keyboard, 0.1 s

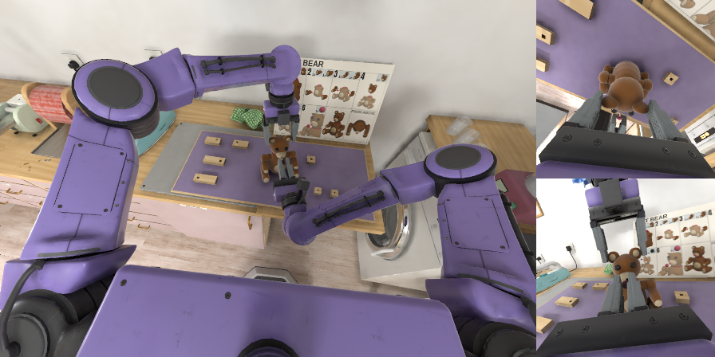R 50 471 350, -15 0 99, 99 0 15, 13. L 39 439 429, 3 99 -13, 99 0 16, 76. Base. Head 6 58. Camera 613, 0 85 53, 100 0 0

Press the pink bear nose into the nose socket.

R> f1 w1 x13 L> x10
